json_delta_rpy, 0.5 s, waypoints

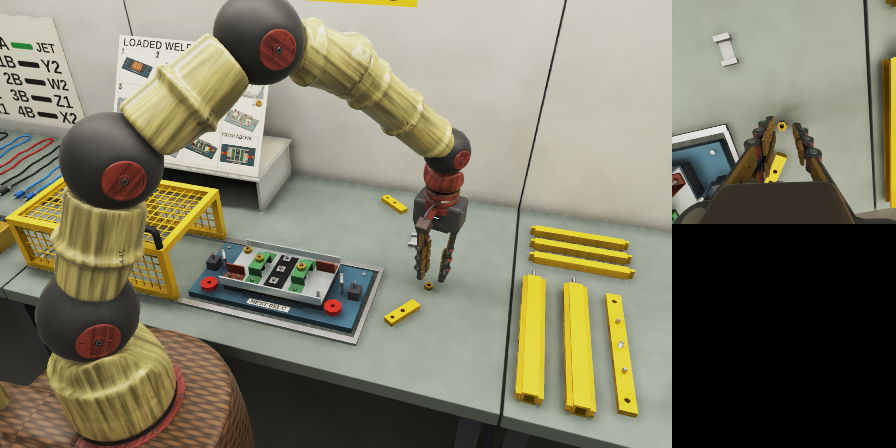R 478 -431 870, 1 0 -100, -24 -97 0, 28. Camera -364 -461 1603, 77 22 -60, 25 -97 -2

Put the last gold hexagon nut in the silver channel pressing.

{"arm": {"position": {"x": 2.5, "y": 3.0, "z": -29.1}, "rotation": {"roll": 0.1, "pitch": 0.0, "yaw": -1.0}}}
